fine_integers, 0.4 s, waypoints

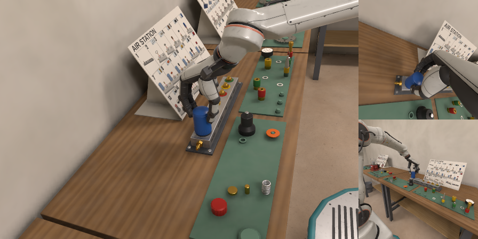R 662 147 103, 0 1 -100, 91 -41 0, 43, tips 22 34 176, 35 99 178, 9 99 178, -14 61 79, -31 60 72. Base. Camera 396 801 598, 38 -72 -58, -92 -37 -13
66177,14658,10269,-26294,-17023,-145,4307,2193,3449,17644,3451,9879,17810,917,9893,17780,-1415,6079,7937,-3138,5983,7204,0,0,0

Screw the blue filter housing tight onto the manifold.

66206,14717,10244,-30640,-7215,54,2833,2329,4641,17348,3256,9082,17610,893,9254,17576,-1475,6048,7954,-3083,5981,7198,-15,-15,1
